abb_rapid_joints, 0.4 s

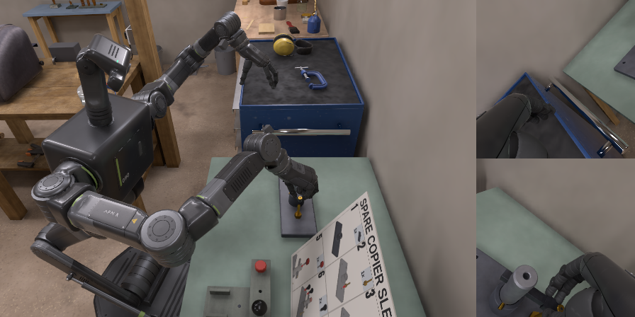R joints 101 12 -78 79 -119 76 -128, 614 51 927, -1 6 -100, 96 28 1, 12, tips 15 33 124, 23 61 125, 6 59 125, -10 43 56, -22 42 51. L joints 27 92 25 114 94 -93 25, 393 430 1058, 0 0 -100, -100 0 0, 96, tips 15 12 123, 21 -106 124, 4 -106 125, -13 -107 122, -28 -104 102. Torso joints 176. Base. Camera 681 -625 1617, -26 72 -64, 95 30 -6
T_ROB_R: MoveAbsJ [100.9,11.9,-77.7,79.1,-118.7,75.8,-127.6], vmax, fine, tool0;
T_ROB_R: g_MoveTo 11.7;
T_ROB_R: Set_thumb [15.0,32.9,124.4];
T_ROB_R: Set_index [23.3,60.7,125.0];
T_ROB_R: Set_middle [5.7,58.6,125.4];
T_ROB_R: Set_ring [-10.4,42.8,56.0];
T_ROB_R: Set_little [-21.9,41.7,50.7];
T_ROB_L: MoveAbsJ [26.6,92.2,24.6,113.6,93.6,-93.0,24.5], vmax, fine, tool0;
T_ROB_L: g_MoveTo 96.0;
T_ROB_L: Set_thumb [15.1,12.0,123.1];
T_ROB_L: Set_index [21.1,-105.7,124.2];
T_ROB_L: Set_middle [4.0,-106.2,125.3];
T_ROB_L: Set_ring [-12.6,-106.9,121.5];
T_ROB_L: Set_little [-28.1,-104.4,102.2];
Set_torso [175.7];
Set_base [0.0,0.0,0.0];

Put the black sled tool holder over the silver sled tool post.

T_ROB_R: MoveAbsJ [101.1,10.6,-77.9,78.5,-118.9,75.9,-126.8], vmax, fine, tool0;
T_ROB_R: g_MoveTo 0.3;
T_ROB_R: Set_thumb [15.4,52.9,117.4];
T_ROB_R: Set_index [22.2,49.8,121.5];
T_ROB_R: Set_middle [5.5,49.4,121.3];
T_ROB_R: Set_ring [-10.6,43.0,55.9];
T_ROB_R: Set_little [-21.5,41.7,50.6];
Set_base [0.0,-0.1,0.0];
